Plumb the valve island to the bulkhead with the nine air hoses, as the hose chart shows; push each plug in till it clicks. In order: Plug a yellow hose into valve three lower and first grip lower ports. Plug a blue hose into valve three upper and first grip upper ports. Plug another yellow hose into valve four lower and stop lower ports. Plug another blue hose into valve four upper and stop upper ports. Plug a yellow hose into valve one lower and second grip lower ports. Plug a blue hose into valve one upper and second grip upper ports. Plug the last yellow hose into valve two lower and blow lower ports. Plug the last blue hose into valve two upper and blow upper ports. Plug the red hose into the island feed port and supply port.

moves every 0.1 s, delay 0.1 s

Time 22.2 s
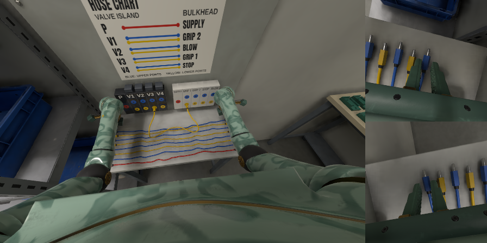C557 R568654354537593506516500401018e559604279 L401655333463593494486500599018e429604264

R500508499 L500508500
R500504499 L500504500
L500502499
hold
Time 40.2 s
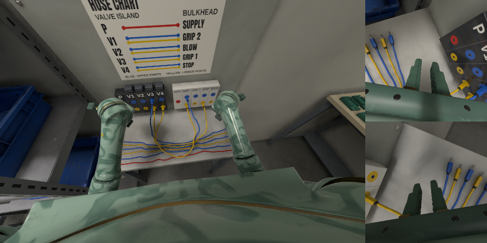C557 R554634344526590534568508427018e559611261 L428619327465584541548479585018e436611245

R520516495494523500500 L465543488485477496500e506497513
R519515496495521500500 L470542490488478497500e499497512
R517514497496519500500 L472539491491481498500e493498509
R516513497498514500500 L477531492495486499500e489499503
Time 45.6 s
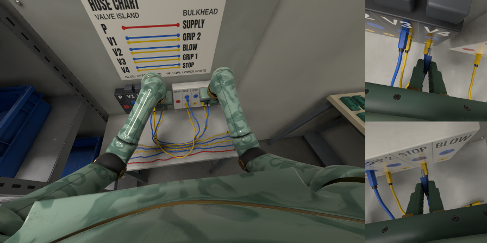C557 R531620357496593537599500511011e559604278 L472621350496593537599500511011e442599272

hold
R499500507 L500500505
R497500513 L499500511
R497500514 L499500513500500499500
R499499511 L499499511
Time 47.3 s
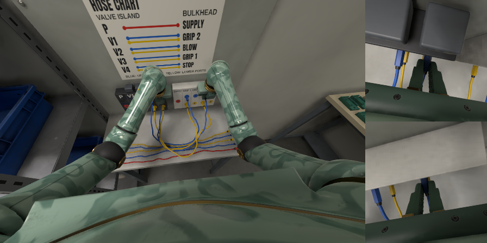C556 R530620367496593536599500512011e558599288 L471621359496593536599500511011e441594281

R500500499 L500500498
R501500498 L500500497
R500500498
hold
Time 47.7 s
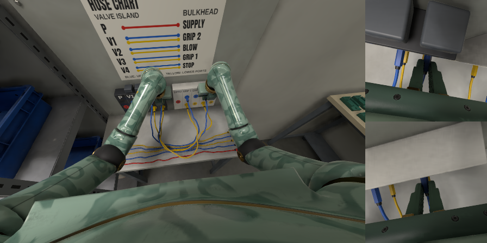C557 R530620364496593537599500511011e558601284 L471621357496593537599500511011e441596277

hold
R500500500500500500514 L500500499500500500515
R500500501500500500507 L500500500500500500507
hold
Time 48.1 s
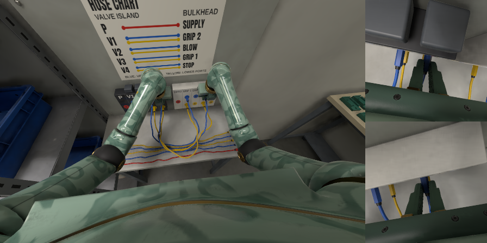C557 R530620365496593538599500511026e558601284 L471621357496593538599499511018e441596277

R500498498 L500498499
R501492489 L501492489
R503486479502502500500e498508486 L501486477501498500500e506510487
R507483472504509501500e495512479 L495483467503491501500
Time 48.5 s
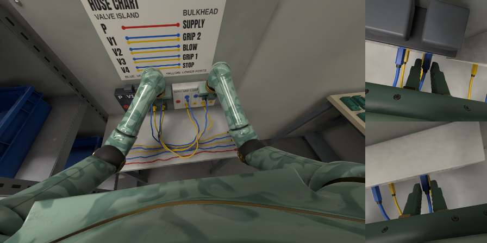C557 R530618363496593538599500511018e558601283 L472619355496593538599499511018e442596276

R512483469505516501500 L485484463505484501500
R521489473506522502500 L469492466506478500500
R529497478505526502500 L454502471506474499500
R532506481504527503500 L448507474505472498500e488515469
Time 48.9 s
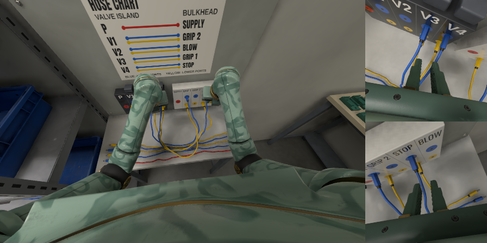C557 R535612351502589545599503490018e555607272 L464613341488590543595498532018e445604264

R531514484503528503500 L446507475504471498500e489511472
R529522486500528502500 L446508474502471498500e496508475
R525527487498527503500 L447510474500472497500e500507479
R522530488497527503500 L448518475497472497500e501505484
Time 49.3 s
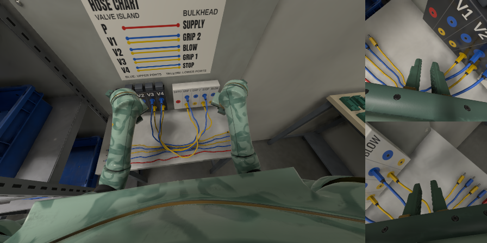C557 R549618344518588545586508450018e556611262 L441617330474588540573491568018e441610251

R520531489495527502500 L452527477495472497500e500503487
R520531489493527501500 L458535479494472498500e497502491
R520531489493526500500 L465541482493472498500e495501495
R518528490494524499500 L470542484494474499500
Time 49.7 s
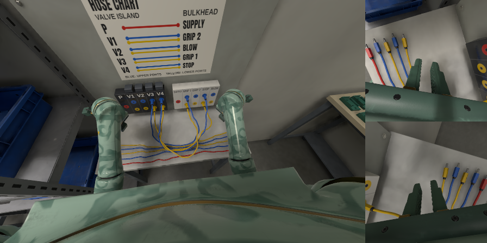C557 R558632339529591528558506419018e552611258 L421628320465591521538493592018e441611245

R515525491495521500500 L474538486496478499500
R514522492498516500500 L478531489498484500500
R512519494500510500500e509502497 L484523492499491500500
R508511496500504500500 L492512495500496500500
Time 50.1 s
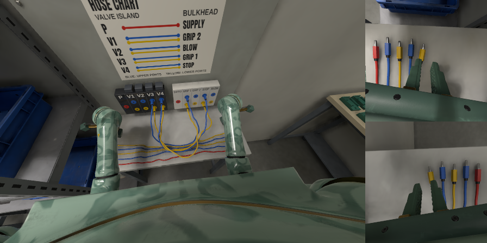C557 R566644335536593511529500404018e549611258 L409645314463593502505500600018e438612244

R503503498500501500500
hold
hold
R499509500500498500500 L500509500
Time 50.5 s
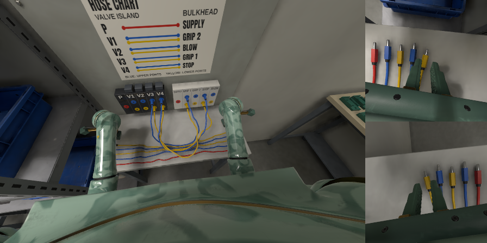C557 R568647334536593509525500403018e551611258 L407648313463593501502500600018e436612243

R499518500500497500500 L500519499e488500495
R500519499 L500519499
R500516500500499500500 L500516500
R500512500 L500512500500501500500
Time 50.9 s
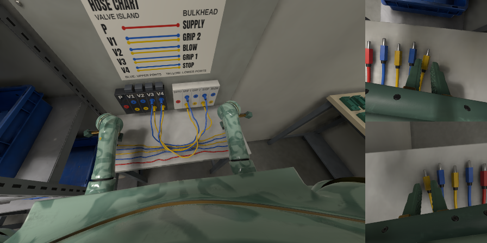C557 R567653334536593510527500404018e554612256 L407654313462593501502500600018e433612241

R500508500 L500508500
R500504499 L501504499
hold
hold
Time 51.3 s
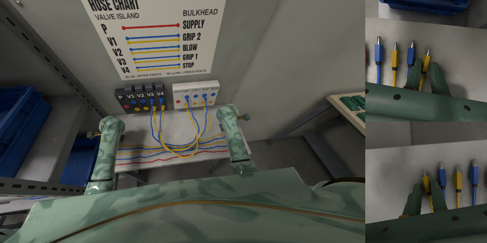C557 R567657334536593510528500404018e556612256 L406658313462593501502500600018e431612241

R500501500500500500482 L501502500500500499482
hold
hold
R500501499
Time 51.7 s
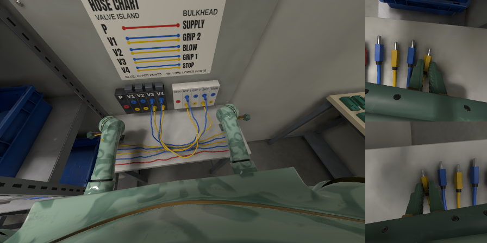C557 R567657334536593511528500404011e556612256 L407658313463593501502500600011e431612241

hold
hold
R499490499 L501491500
R497478500499498500500e493500502 L502479501499502500500
R494466503500491500500e494499503 L504470504498509500500
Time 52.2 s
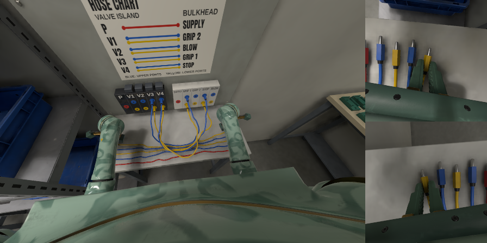C557 R567654334536593511528500404011e555612256 L407655313463593501503500600011e432612241

R490460505500484500500e492499504 L507467506497516500500
R485457507500479500500e491498506 L510467509497521499500e501498508
R481456508500476500500e490497509 L513468512497524499500e501498510
R478456508500475500500e487496511 L515468513497525499500e504497512
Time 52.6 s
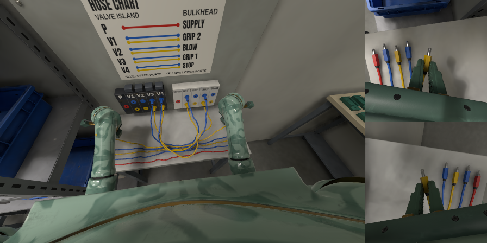C557 R562636336532593520553501415011e552611257 L411640317465593508530503595011e434612244

R476458508500475500500e484495514 L516470513498524498500e506497513
R471463509500475500500e486494516 L518471514499524498500e506496514
R465469510500475500500e488493517 L520474515499525498500
R459478512500475500500e489493516 L522478518500525499500
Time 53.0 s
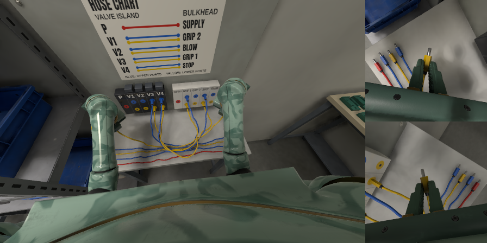C557 R550618340522592531581500442011e546609263 L419627323472594518563504577011e437610249

R455486512500475500500e492493515 L524482520501524499500
R453492512500475500500e494494513 L526488521502524498500
R454499512500474501500 L527494523503525498500
R460512514500474501500 L524502524503525499500
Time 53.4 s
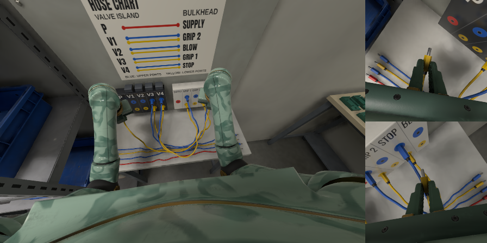C557 R530613346510592537597499477011e542606269 L430620332482594528588502548011e436608256

R471526516500476501500 L520512524503524499500
R485536515500482501500 L512523521503521499500
R495540513500488502500 L504530517503516499500
R498535510 L499529513502508499500
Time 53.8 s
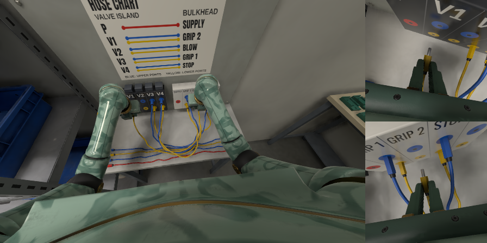C557 R519625352498593537600499508011e553605276 L437627342493593536599501516011e423605259

R500526508501499501500 L498523510
R501514505 L499513505
L499504501501500500500
hold
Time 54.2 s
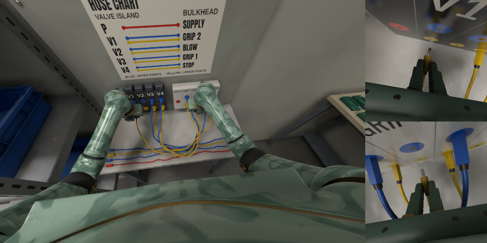C557 R519635356496593538599500511011e559605277 L437636345496593537599500511011e419604259

hold
R500500506 L498499505
R499500512 L498499510
R499500513 L499499512
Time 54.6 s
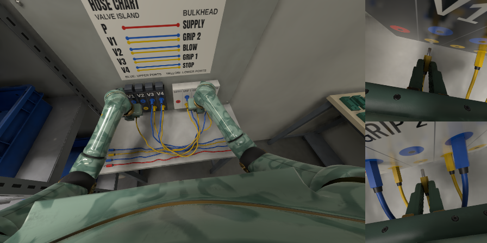C557 R519634358496592538599500511011e559604278 L436635347496593538599500511011e418604260

R499499511 L499500511
R499499506 L499499506
hold
hold
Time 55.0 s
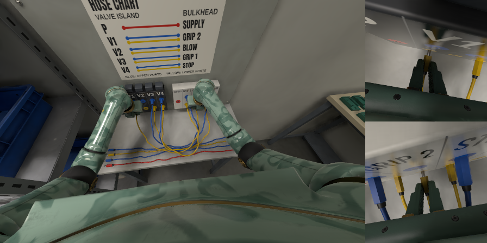C557 R518635361496593538599500511011e558602282 L436635351496593537599500511011e419602263

hold
R499499506 L499500506
R499500511 L499500511
R499500513 L498500513500500500500
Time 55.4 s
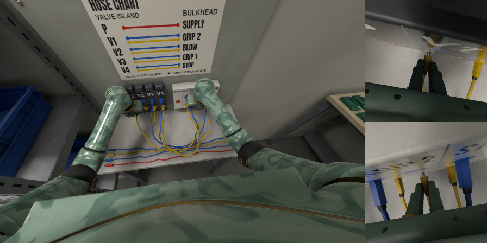C557 R518634363496593537599500511011e558602283 L436635352496593537599500511011e419602264

R499500513 L498500513
R499500511 L499500511
hold
hold
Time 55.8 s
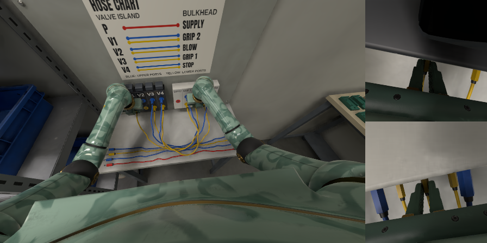C556 R518635366496593536599500511011e557600286 L435636355496593536599500511011e420601268

R500500503 L500500503
R500500498 L500500498
R501499497 L500500497
hold
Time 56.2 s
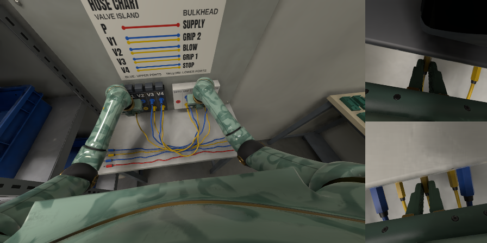C557 R518635363496593538599500511011e558601282 L436635352496593537599500511011e420601264

hold
Re504499502
R500499498e509497505
Re513495507
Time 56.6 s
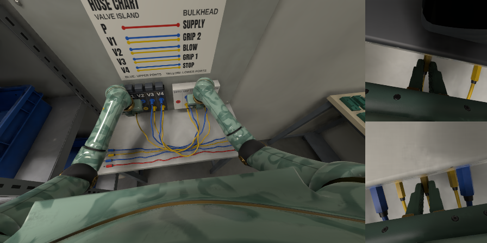C557 R518635363496592538599500511011e559601283 L436635352496593538599500511011e419602264

R500499498500500500515e513494507 L500500498499500500514
R500499499500500500507e506497504 L500500499499500500507
R500499500e498500500 L500499500500500500500
R500500501e496501499 L500499501
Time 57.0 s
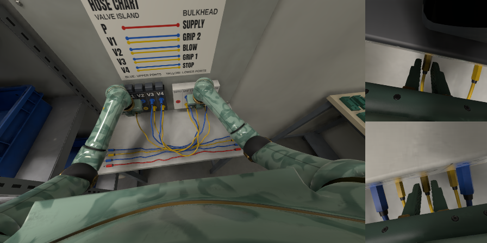C557 R518634364496592538599500511018e563599286 L435636353496593537599500511018e419601265

R500499499 L500499499
R501491492 L502494490
R502481485500501500500 L502487479499499500500
R503472478500507500500 L501484473498492500500
